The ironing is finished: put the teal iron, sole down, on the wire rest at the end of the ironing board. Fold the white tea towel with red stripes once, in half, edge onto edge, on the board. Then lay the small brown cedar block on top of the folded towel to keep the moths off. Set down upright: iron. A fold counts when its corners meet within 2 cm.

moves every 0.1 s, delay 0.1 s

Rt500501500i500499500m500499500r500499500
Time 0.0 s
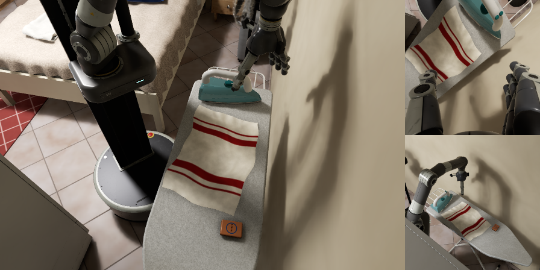C554 R548648421500600500584500554152t500408676i530590678m500590678r470590678e454553434

R499502503500498500500t500509500i500491500m500491500r500491500
R496505509500496500500t500512500i500488500m500488500r500488500
R493509517500492500500t500510499i500489499m500489499r500489499
R490513525500488500500t500508499i500490499m500490499r500490499
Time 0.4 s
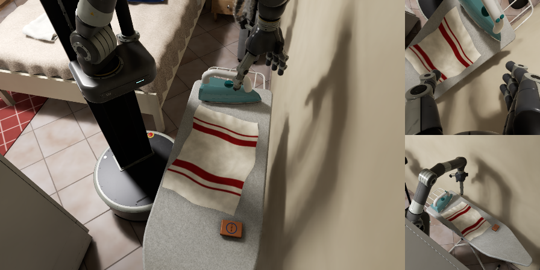C554 R547651425500600500580500559135t500419676i530578678m500578678r470578678e453552435

R489517529500486500500t500507500i500489500m500489500r500489500
R488518531500485500500t500507500i500488500m500488500r500488500
R487519532500484500500t500507500i500488500m500488500r500488500
R487519533500484500500t500508499i500488500m500488500r500488500
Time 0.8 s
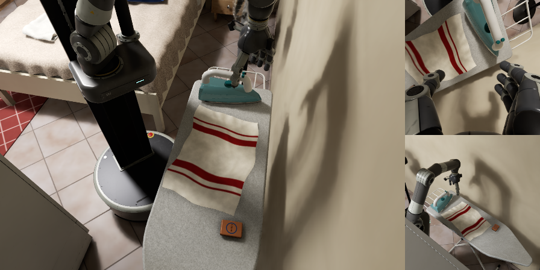C554 R541659439500600500565500576113t500427676i530564678m500564678r470564678e451551438

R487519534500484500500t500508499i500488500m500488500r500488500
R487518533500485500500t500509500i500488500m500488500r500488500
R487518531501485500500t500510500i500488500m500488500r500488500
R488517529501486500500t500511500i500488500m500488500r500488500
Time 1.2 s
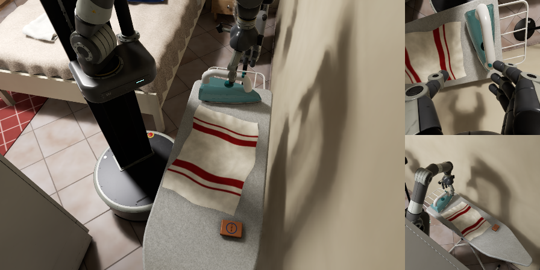C554 R536667454500600500544500590089t500437676i530549678m500549678r470549678e450550441

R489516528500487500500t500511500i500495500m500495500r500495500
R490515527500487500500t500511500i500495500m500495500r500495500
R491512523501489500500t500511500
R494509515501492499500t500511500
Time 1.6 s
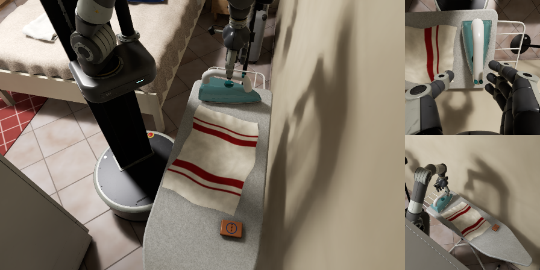C554 R532674465500600500526500596069t500449676i530542678m500542678r470542678e452551443

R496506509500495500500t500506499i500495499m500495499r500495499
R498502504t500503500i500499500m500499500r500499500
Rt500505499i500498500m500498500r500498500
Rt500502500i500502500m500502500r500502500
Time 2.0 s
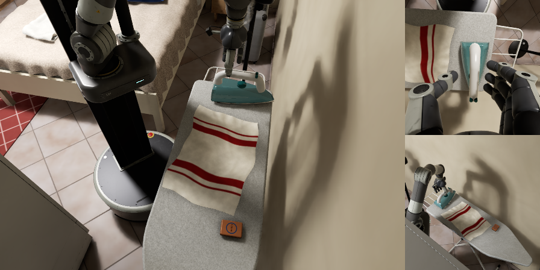C554 R531676468500600500522500598060t500456676i530539678m500539678r470539678e453551443

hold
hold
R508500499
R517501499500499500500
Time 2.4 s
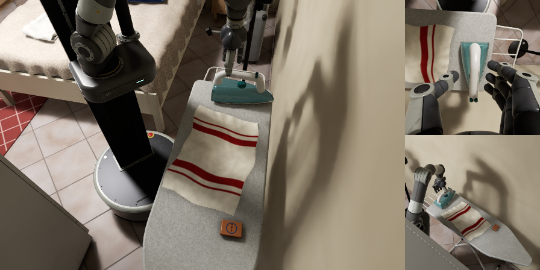C554 R531676468500600500522500598060t500457676i530540678m500540678r470540678e453551443

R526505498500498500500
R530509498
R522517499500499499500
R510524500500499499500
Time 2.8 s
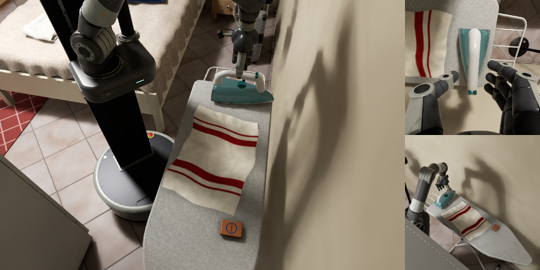C554 R543680467500600500520500598060t500457676i530541678m500541678r470541678e464558441

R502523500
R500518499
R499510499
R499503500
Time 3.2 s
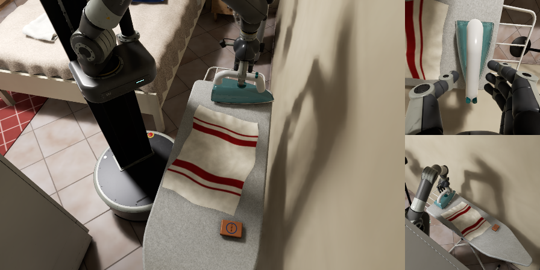C554 R544688467500600500520500598060t500457676i530541678m500541678r470541678e468561441

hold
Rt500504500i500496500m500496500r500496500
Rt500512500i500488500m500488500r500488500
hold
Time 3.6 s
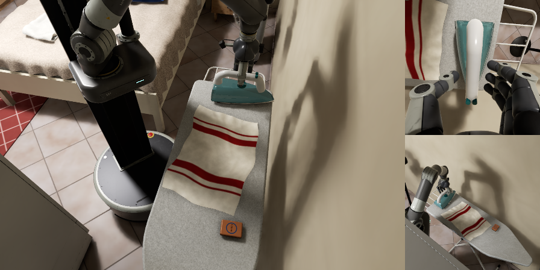C554 R544688467500600500520500598052t500461676i530536678m500536678r470536678e468561441

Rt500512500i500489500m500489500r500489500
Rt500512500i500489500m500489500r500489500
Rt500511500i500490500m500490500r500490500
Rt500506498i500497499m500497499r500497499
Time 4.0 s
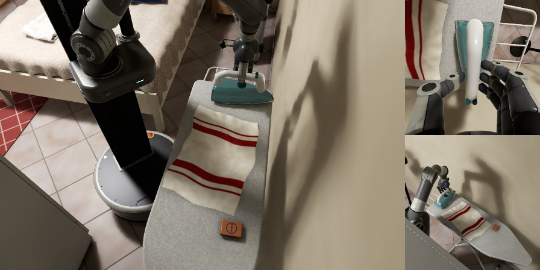C554 R544688467500600500520500598026t500474676i530523678m500523678r470524678e468561441

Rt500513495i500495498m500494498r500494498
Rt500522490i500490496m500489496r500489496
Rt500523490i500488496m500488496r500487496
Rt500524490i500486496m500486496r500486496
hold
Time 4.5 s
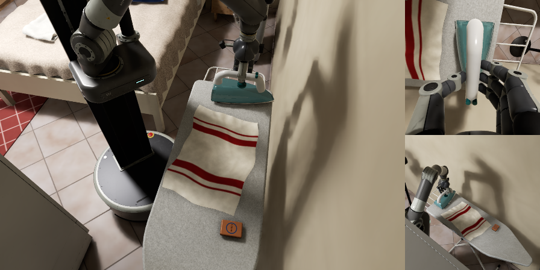C554 R544688467500600500520500598023t500476675i530522677m500522678r470523678e468561441

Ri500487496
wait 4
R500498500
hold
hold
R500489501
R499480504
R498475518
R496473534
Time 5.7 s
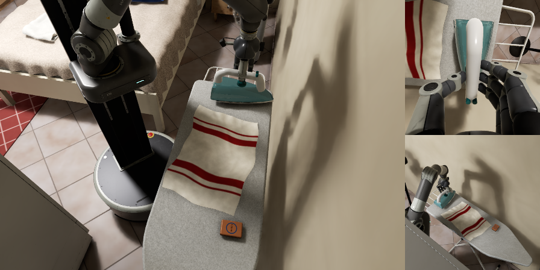C554 R544685467500600500520500598023t500476675i530522678m500523678r470523678e466560441

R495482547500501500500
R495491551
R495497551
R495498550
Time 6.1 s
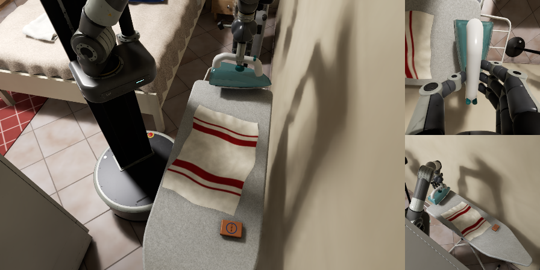C554 R542679489500600500521500598023t500476675i530522678m500523678r470523678e467560451

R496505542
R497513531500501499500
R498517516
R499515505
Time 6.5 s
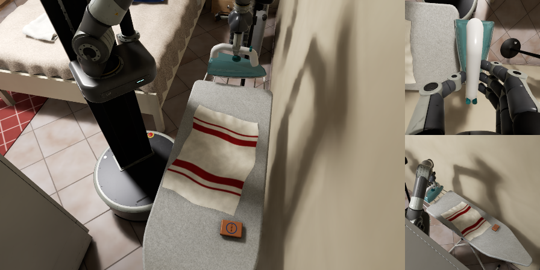C554 R541685506500600499522501598023t500476675i530522678m500523678r470523678e472564458

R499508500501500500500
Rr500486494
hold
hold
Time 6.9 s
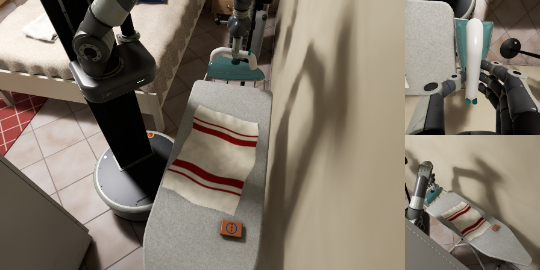C554 R541689506500600500522500598023t500476675i530522678m500523678r470523678e474565458

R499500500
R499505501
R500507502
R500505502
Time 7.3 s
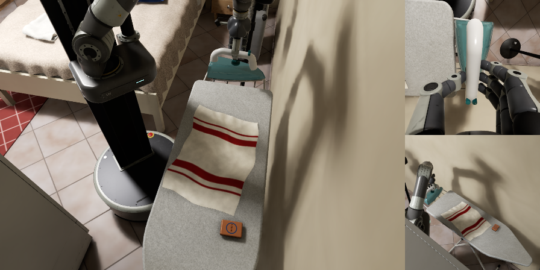C554 R541691507500600500522500598023t500476675i530522678m500523678r470523678e475567458

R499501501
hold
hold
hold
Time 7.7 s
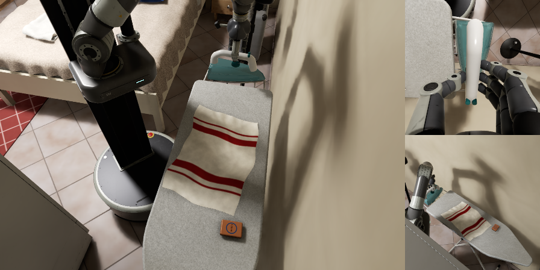C554 R541693507500600500522500598023t500476675i530522678m500522678r470522678e475567458

R499502501t500514495i500495499m500490497r500495499
Rt500500504i500511504m500509504r500514505
Rt500467509i500561502m500533506r500554505
Rt500442504i500592485m500552503r500583490
Rt500443498i500581475m500550498r500581475
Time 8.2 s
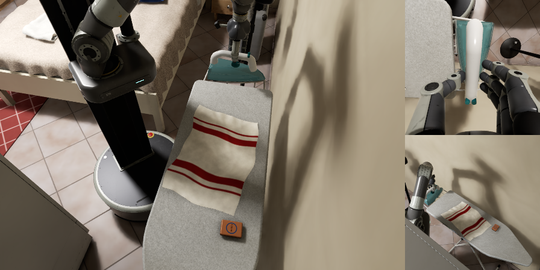C554 R541693507500600500522500598041t500469680i530541683m500534682r470542684e475567458

Rt500459492i500545477m500533495
Rt500480494i500518487m500520495r500522485
Rt500490496i500507494r500508493
Rt500493497
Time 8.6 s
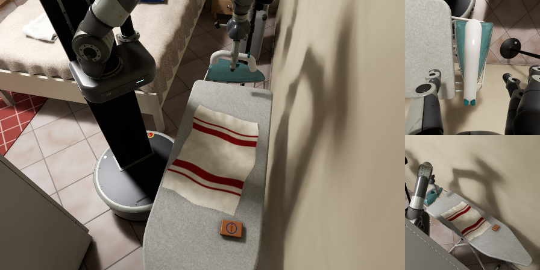C554 R540693507500600500522500598152t500411678i530623659m500587679r470622660e476567459

R500495499t500497498m500502499
R500487499
R501476497t500508500m500492500
R501467491500502500500t500512500m500488500
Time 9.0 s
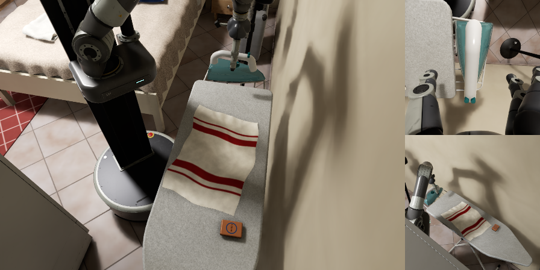C554 R541691507500600500522500598152t500408676i530625657m500590678r470624657e475566458

R504470479500504500500t500511500m500489500
R508482464500506500500t500509499m500490499
R510493454500507501500t500507500m500489500
R510499450500508501500t500507500m500489500
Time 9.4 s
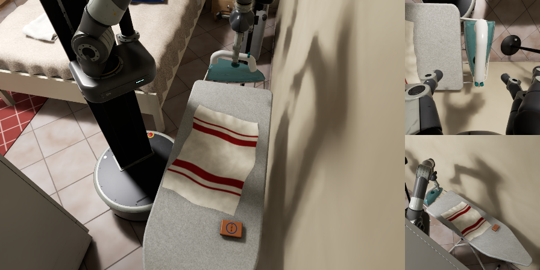C554 R543679495501600500528500596128t500422676i530625656m500574678r470624657e468560451

R510501449500508500500t500507500m500488500
R511501450499508500500t500507500m500489500
R511503450499508500500t500507500m500489500
R511506451500508500500t500508499m500488500e501502487
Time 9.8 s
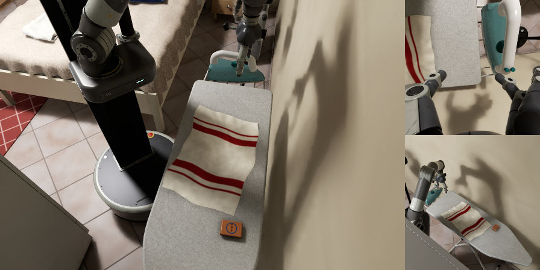C554 R547679475500600500538500592108t500429676i530625656m500561678r470624657e467560445

R510510453500508500500t500509499m500488500
R508513457500507500500t500509500m500488500
R508517461500506500500t500509500m500488500
R508520463499506500500t500510500m500495500
